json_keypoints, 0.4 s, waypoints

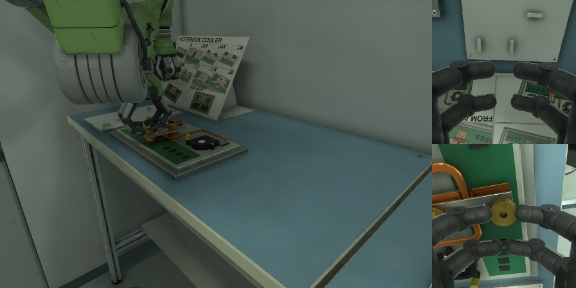R 236 51 39, 1 8 -100, -99 13 0, 20, tips 18 -18 131, 18 18 131, -18 9 128, -18 -10 128. L 463 317 106, 0 0 -100, -2 100 0, 15, tips 18 15 130, 18 -16 131, -18 -15 130, -18 15 130. Base. Camera -62 -585 283, 59 70 -39, 76 -65 -1
{"right": {"points": [235.0, 40.9, 158.9, 255.9, 48.4, 39.3, 216.6, 53.6, 39.4], "thumb": [18.5, -17.9, 131.0], "index": [18.4, 17.6, 131.0], "middle": [-18.4, 9.2, 127.8], "ring": [-18.4, -10.0, 127.8]}, "left": {"points": [462.4, 316.5, 225.8, 462.2, 334.2, 105.9, 462.9, 299.1, 105.8], "thumb": [18.4, 15.2, 130.3], "index": [18.4, -15.9, 130.6], "middle": [-18.4, -14.9, 130.1], "ring": [-18.4, 15.3, 130.4]}, "base": [0.0, 0.0, 0.000]}

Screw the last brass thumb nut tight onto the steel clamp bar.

{"right": {"points": [242.0, 36.9, 159.2, 256.7, 31.4, 39.6, 245.0, 52.7, 39.7], "thumb": [18.0, -14.6, 129.7], "index": [19.4, 9.2, 127.1], "middle": [-18.4, 9.5, 128.2], "ring": [-18.4, -11.4, 128.3]}, "left": {"points": [462.7, 316.8, 225.6, 462.4, 334.5, 105.6, 463.1, 299.3, 105.6], "thumb": [18.4, 15.1, 130.2], "index": [18.4, -16.2, 130.7], "middle": [-18.4, -15.4, 130.0], "ring": [-18.4, 15.1, 130.3]}, "base": [0.2, 0.0, 0.000]}
